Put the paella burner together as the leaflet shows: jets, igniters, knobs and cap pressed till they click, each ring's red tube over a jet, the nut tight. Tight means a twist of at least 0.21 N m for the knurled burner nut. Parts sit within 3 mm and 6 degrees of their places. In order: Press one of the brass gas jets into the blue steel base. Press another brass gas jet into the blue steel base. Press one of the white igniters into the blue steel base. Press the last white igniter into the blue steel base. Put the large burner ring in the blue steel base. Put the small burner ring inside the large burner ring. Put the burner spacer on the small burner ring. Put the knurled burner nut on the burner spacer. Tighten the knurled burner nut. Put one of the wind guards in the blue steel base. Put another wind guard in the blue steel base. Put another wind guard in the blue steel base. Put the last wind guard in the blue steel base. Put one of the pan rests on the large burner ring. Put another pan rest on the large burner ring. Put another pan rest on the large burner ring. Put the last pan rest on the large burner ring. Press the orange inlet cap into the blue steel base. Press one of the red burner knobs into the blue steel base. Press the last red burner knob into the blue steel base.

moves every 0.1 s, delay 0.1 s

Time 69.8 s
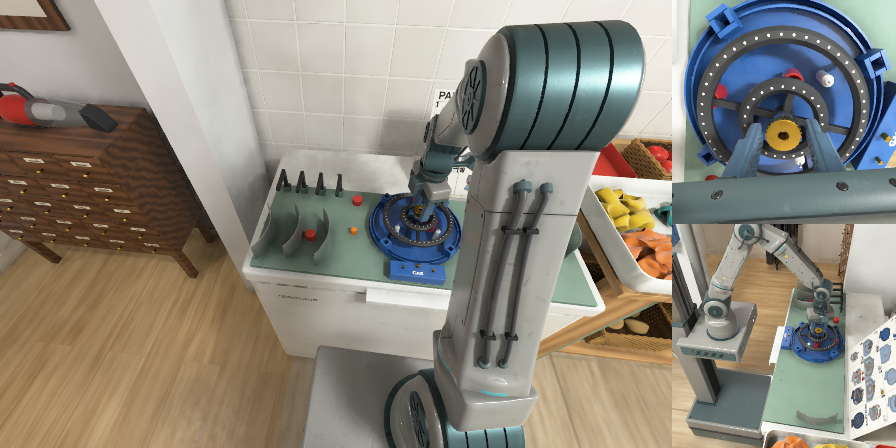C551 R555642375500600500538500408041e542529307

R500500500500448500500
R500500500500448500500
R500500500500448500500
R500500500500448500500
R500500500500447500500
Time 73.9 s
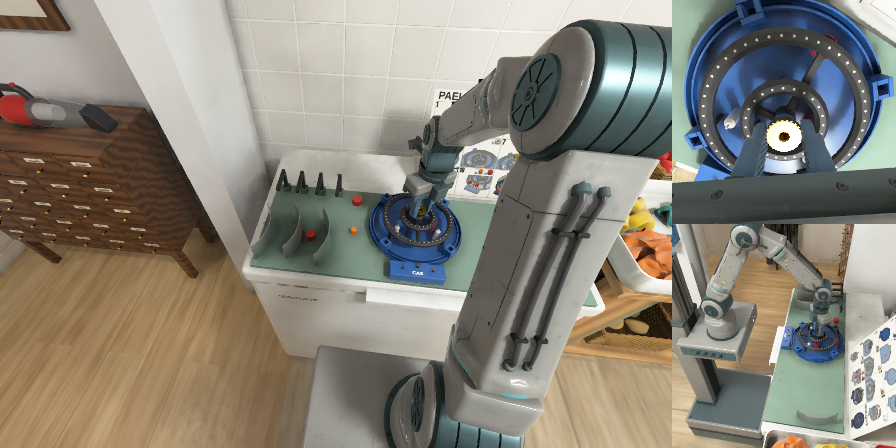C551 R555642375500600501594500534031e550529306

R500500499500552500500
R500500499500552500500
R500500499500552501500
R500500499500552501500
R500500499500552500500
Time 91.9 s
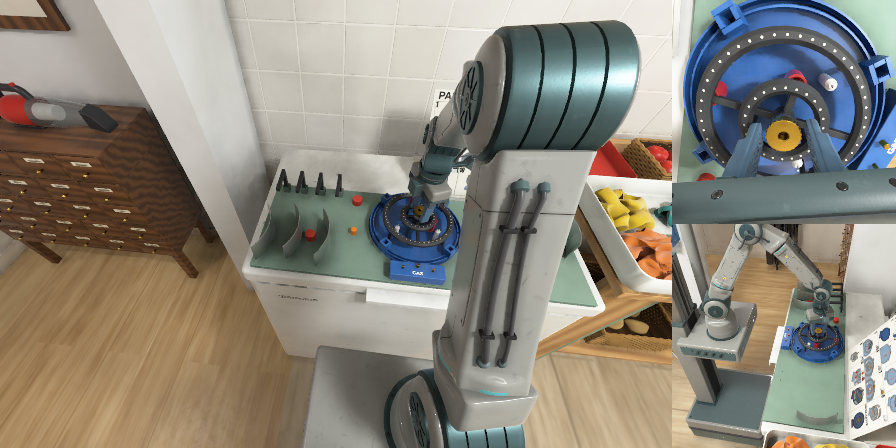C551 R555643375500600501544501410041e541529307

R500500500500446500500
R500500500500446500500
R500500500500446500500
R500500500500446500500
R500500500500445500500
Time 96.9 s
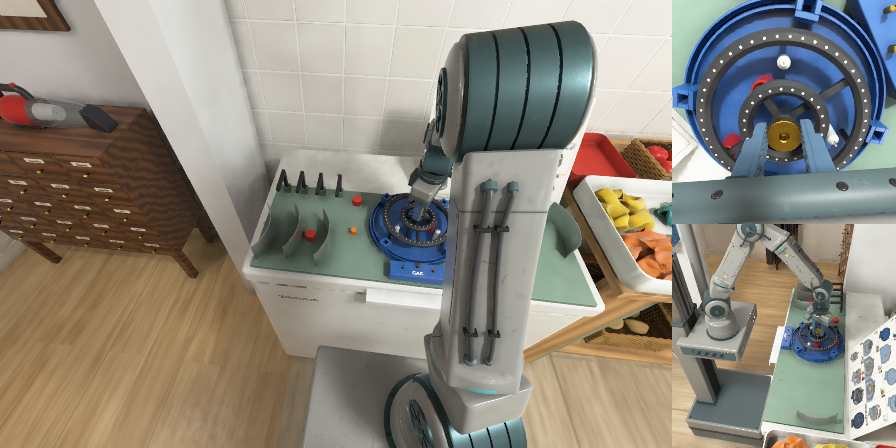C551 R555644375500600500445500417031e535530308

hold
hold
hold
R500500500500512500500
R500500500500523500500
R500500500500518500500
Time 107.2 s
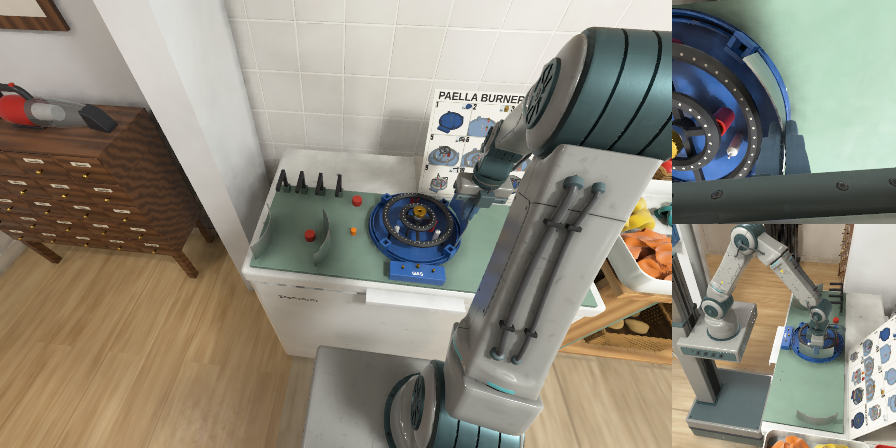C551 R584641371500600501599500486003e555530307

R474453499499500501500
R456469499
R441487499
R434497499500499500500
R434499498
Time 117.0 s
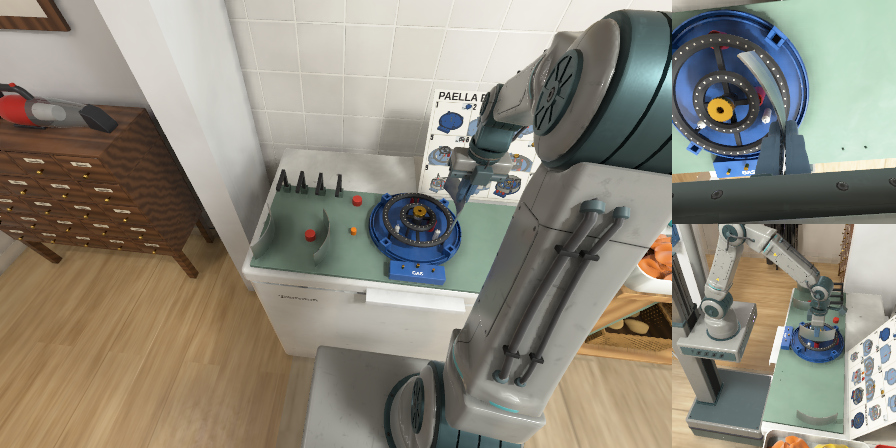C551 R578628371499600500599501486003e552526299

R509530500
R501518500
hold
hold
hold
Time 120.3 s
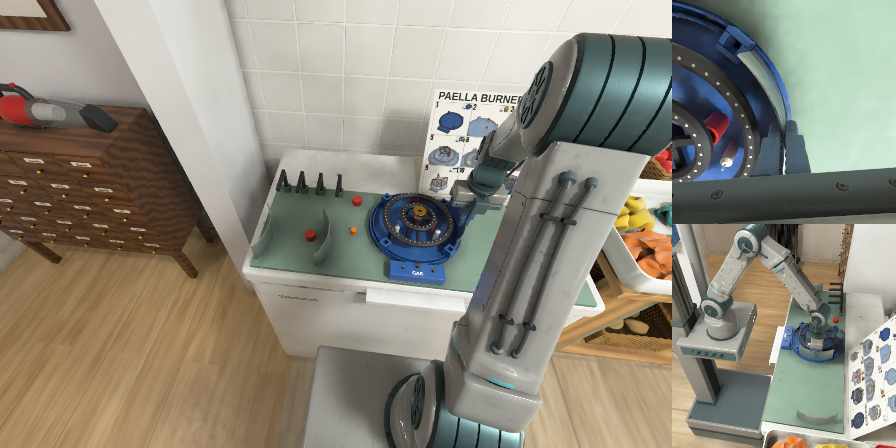C551 R584649371501600500599499487003e557532310

hold
hold
R500496500
R501480500
R506466499500500500504
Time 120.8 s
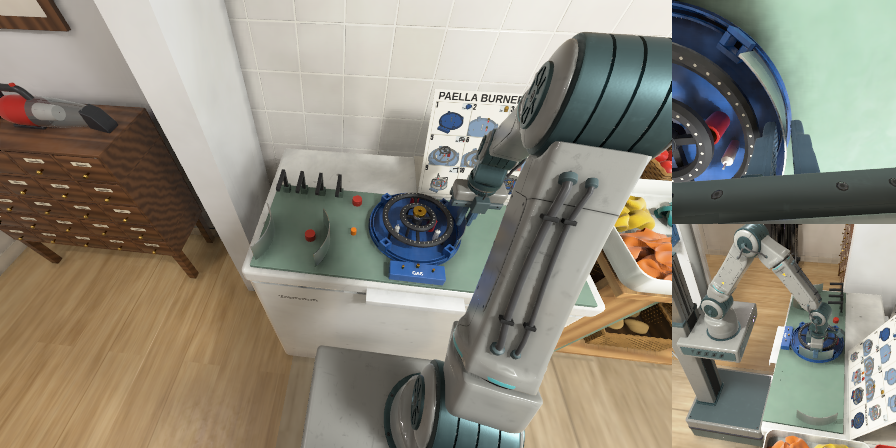C551 R584648371501600500599499487013e556532310

R524467496500499500500
R543478494
R557490494499498501500
R562498493500497501500
R563501492500498500500
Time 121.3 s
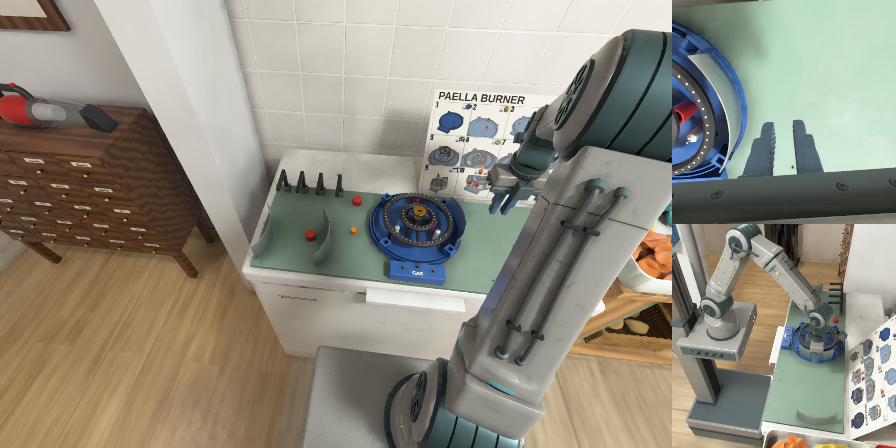C551 R608635368500600500599500490017e564532306

R564501491500498499500
R563501492500498500500
R563502492500498500500
R562502492500498500500
R557501493501498499500
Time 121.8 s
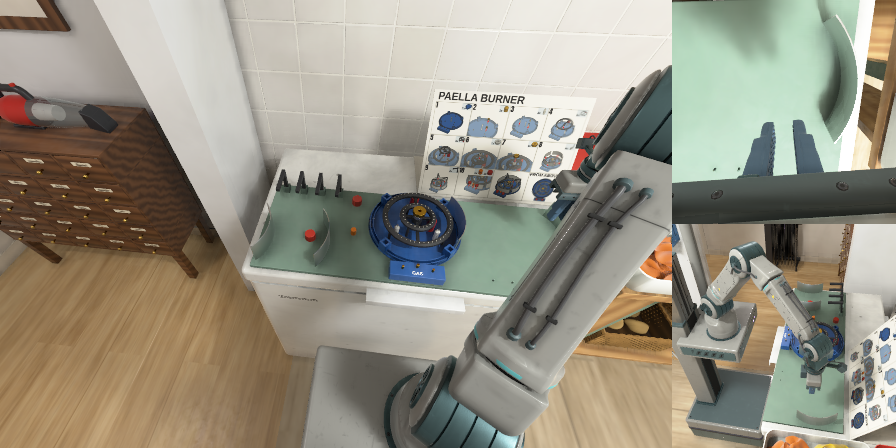C551 R638636363500600499600500493017e578539309

R546501495501498499500
R532501496
R517500498
hold
hold
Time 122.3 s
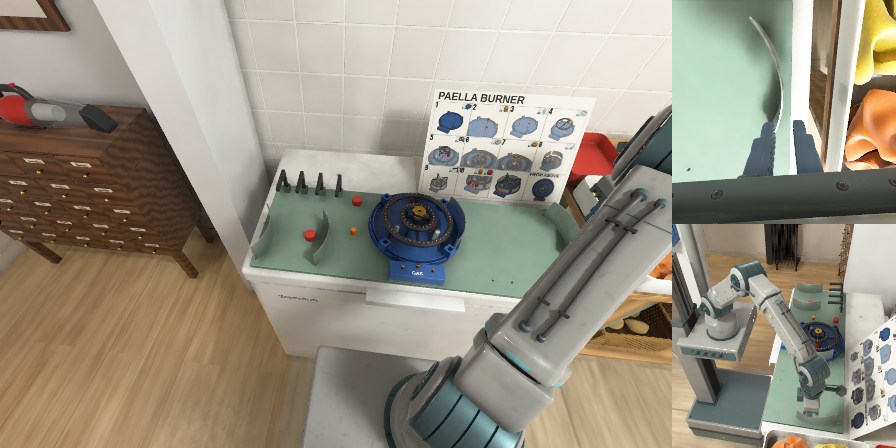C551 R657636361500600500600500495017e591548310

hold
R500505508
R500510515
R500512519
R501512517
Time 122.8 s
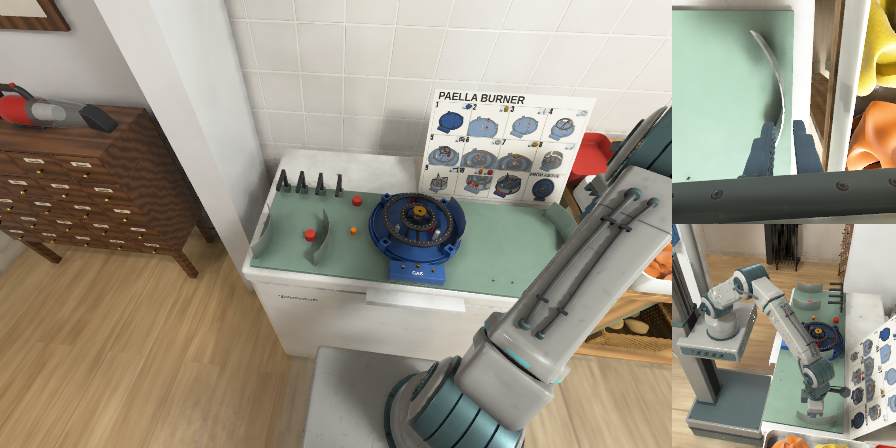C551 R657639365500600500600500495017e592550312

R501516510500500500500
R500521503
R500522500
R500520500
R500515500
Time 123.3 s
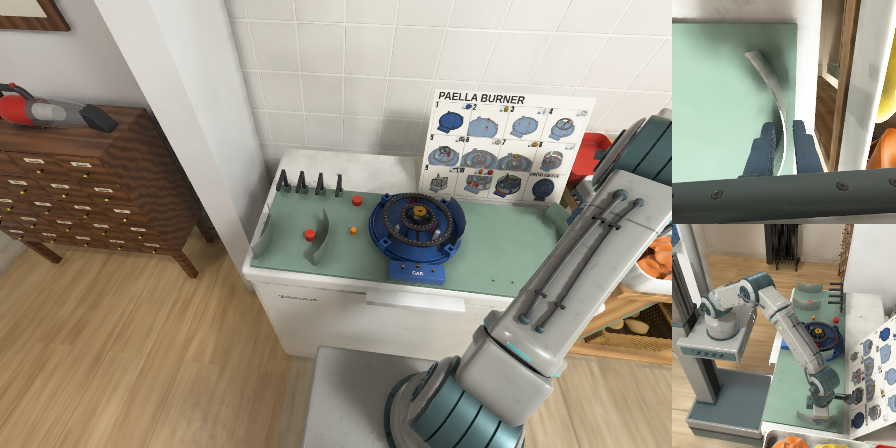C551 R657649369500600500600500495017e594556317

R500510499
hold
R500501500
R500500500500500500483
hold
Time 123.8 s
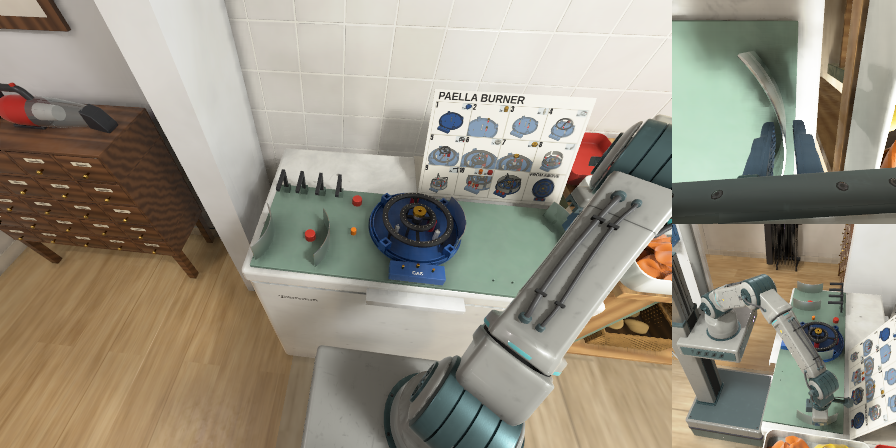C551 R657653369500600500600500495017e595557318

hold
hold
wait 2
R499481500500499500500
R496462502500497500500
R481456507500489500500
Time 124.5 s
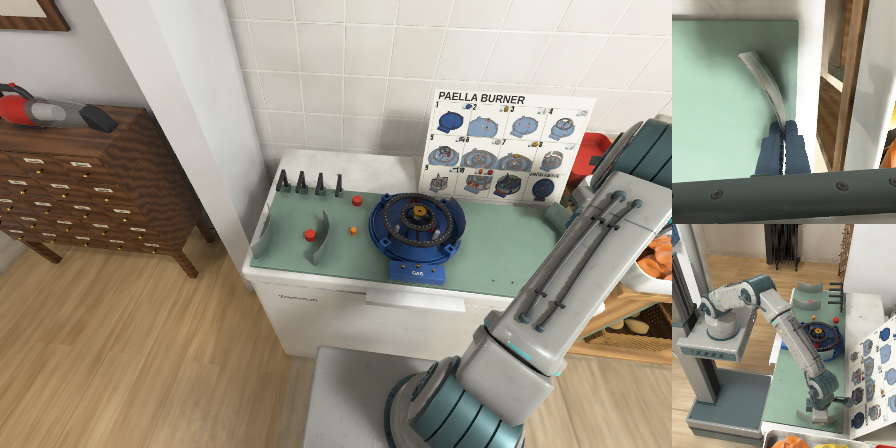C551 R657647369500600500600500496003e593554316

R463463513500481500500
R449474519500477500500
R443484520500477500500
R441490521499477500500
R441490522500476500500
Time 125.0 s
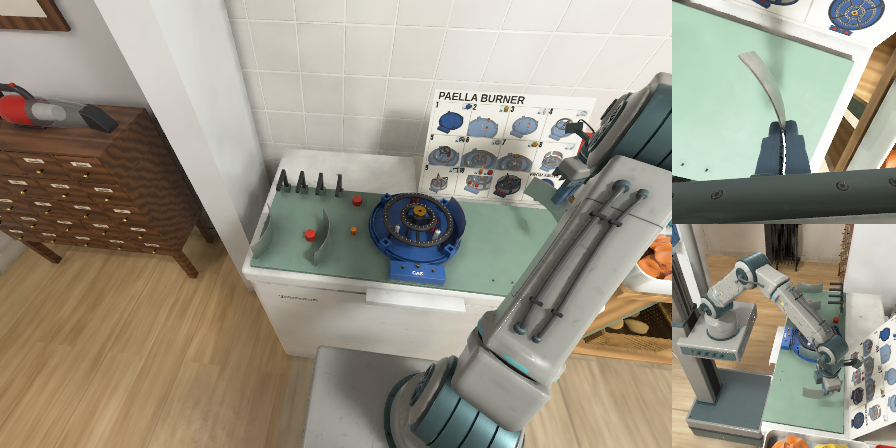C551 R637633376500600500596499528003e582544313

R440490521500476501500
R440491521500477501500
R441493521500477500500
R441495522500477500500
R440497521500477500500
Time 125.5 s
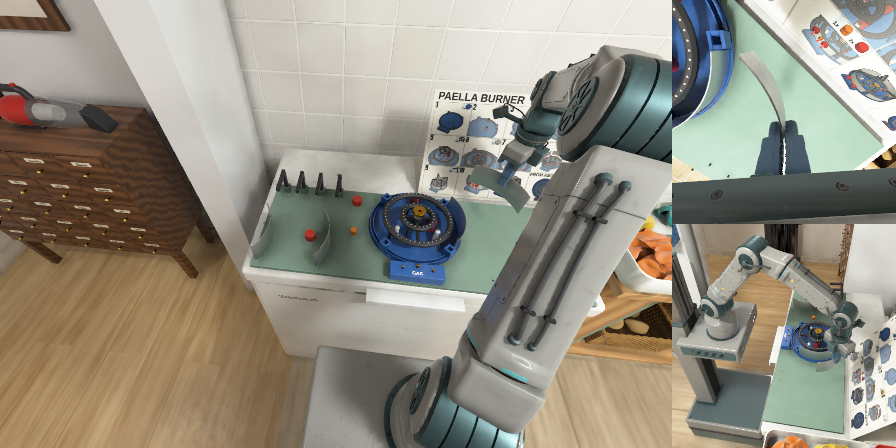C551 R601628389500600500571499570003e568538314

R440498521500477500500
R440499522500477500500
R441502522500477501500
R447511519500477501500
R456521516500479500500
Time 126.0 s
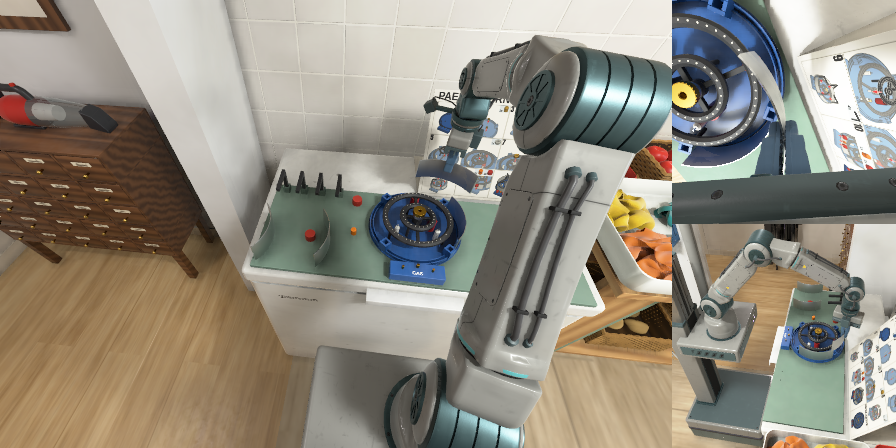C551 R569628401500600500535500594003e559540320

R474527510500484500500
R489528503500490501500
R499517500501495501500
R501506500
hold
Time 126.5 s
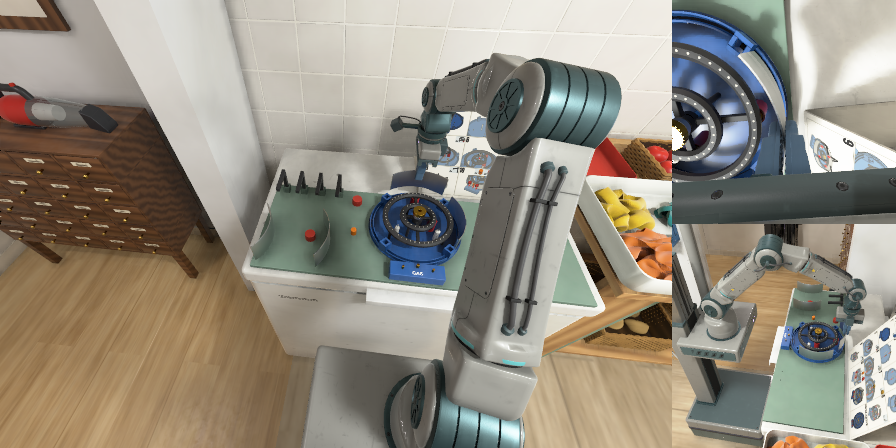C551 R559640405500600500514500599003e558544325

hold
hold
R500501499
R499504499
R500506500499500499500
R500506500
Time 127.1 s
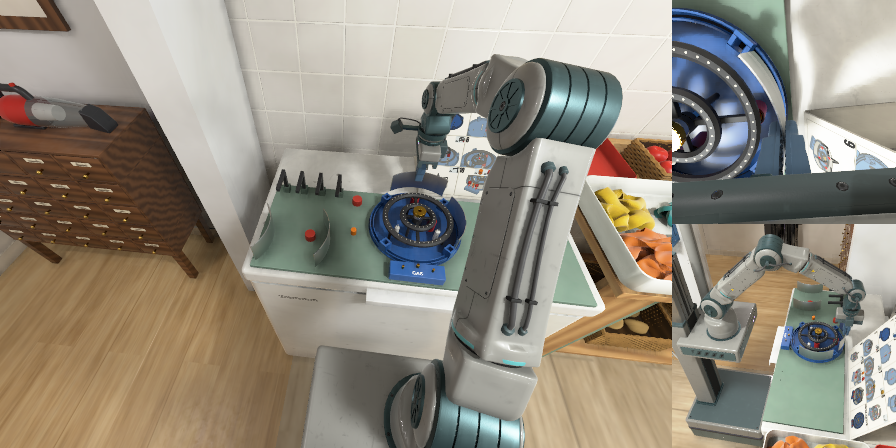C551 R559641405500600501514500599003e558544325

R500505500500500500500
R500505499
R500505499
R500506498
R500505498
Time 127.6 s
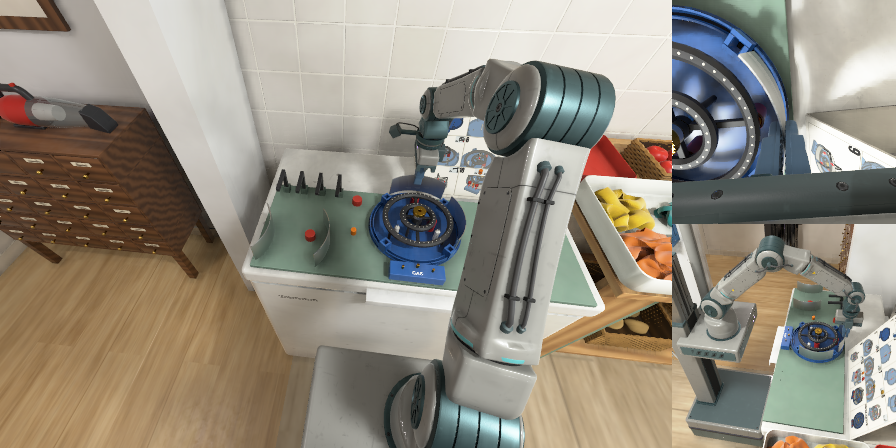C551 R559644404500600500514500599003e558545326

R500505498
R500505499
R500506499
R500505500
R500505500
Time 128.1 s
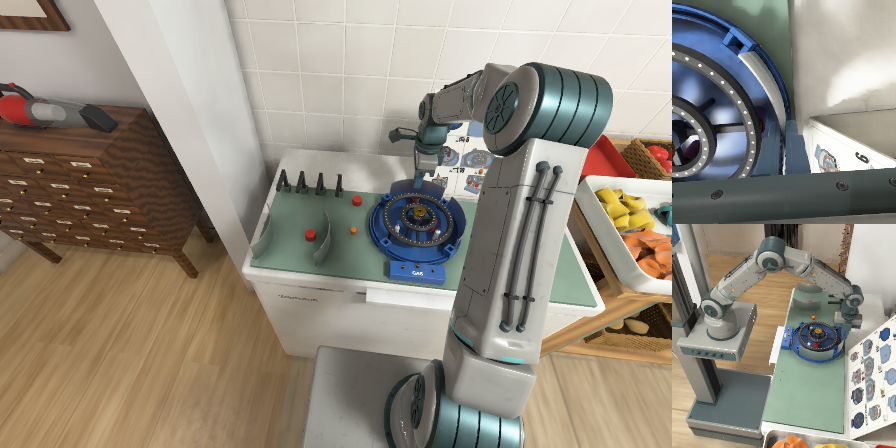C551 R559647404500600500514500599003e559546327

R500505500
R500505500
R500504500
hold
hold
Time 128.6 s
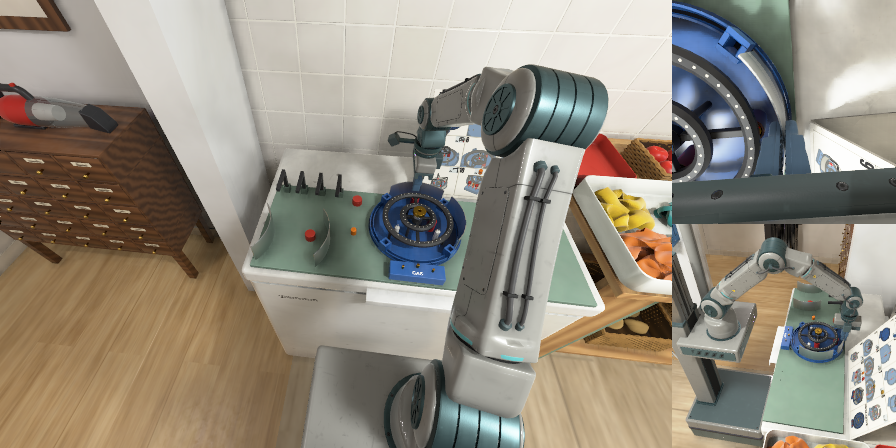C551 R559649404500600500514500599003e559546328

R500500500
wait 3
R500500500500500500514
R500500500500500500507
hold
hold
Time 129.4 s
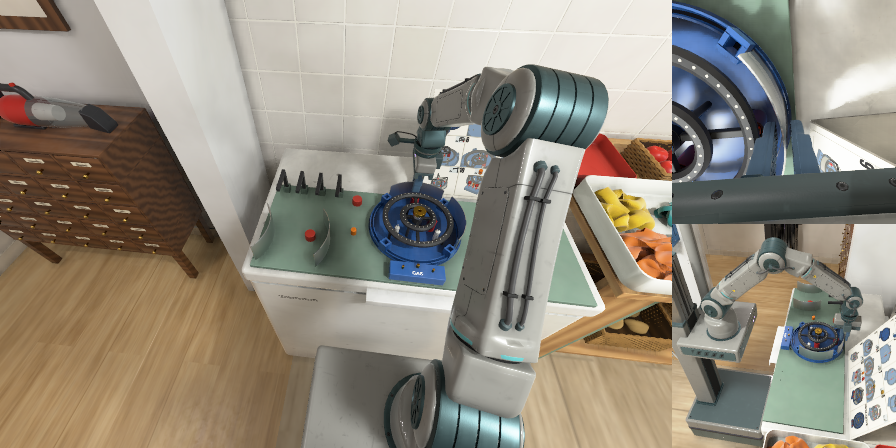C551 R559649404500600500514500599009e559546327

R500497500
R499482499500498500500
R494466497500495500507
R474465490500488500500
R453475483500481500500
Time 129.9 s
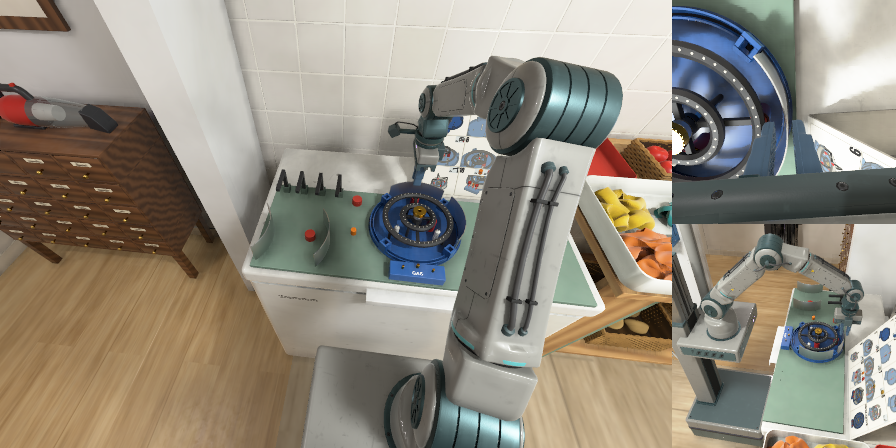C551 R557640403500600500508500600017e558543325

R441486479500478500500
R439493477500478500500
R439497476500478500500
R438498476499478500500
R438498477499478500500
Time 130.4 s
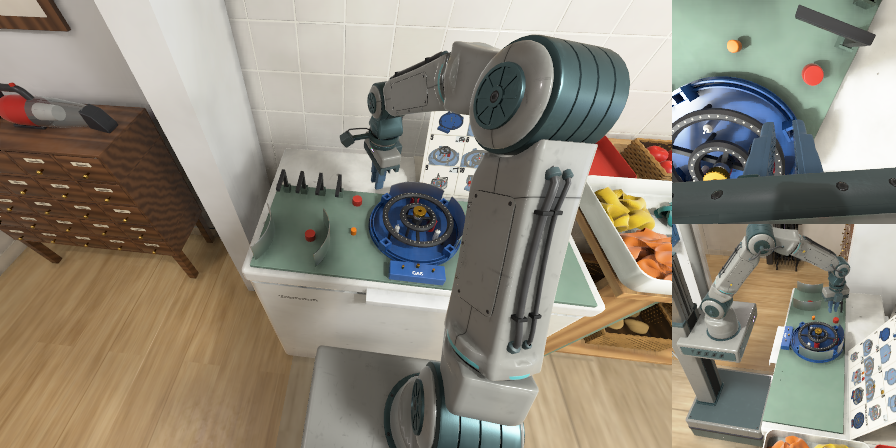C551 R522634390501600500464500593017e546535316

R438499477500478500500
R439500477500478500500
R439502477500479501500
R439504477500479501500
R438504477500478500500
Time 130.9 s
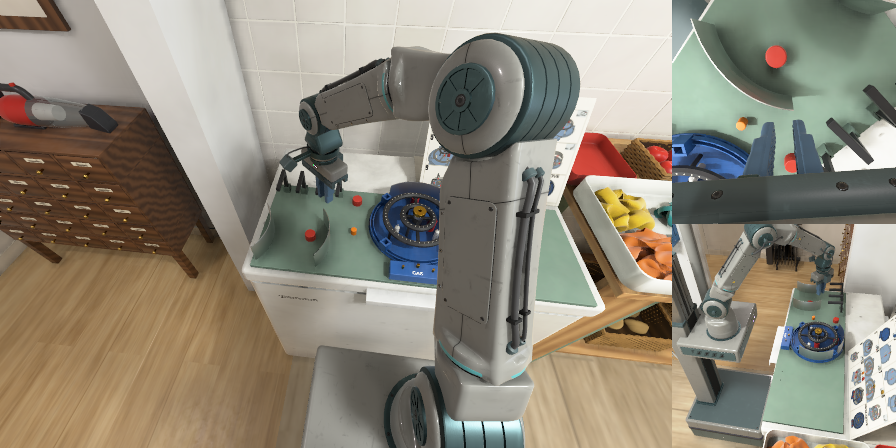C551 R488634378500600500430500571017e535535315

R439504477500478500500
R443504478500480500500
R454503482500484500500
R466502487500488501500
R482501493500493501500
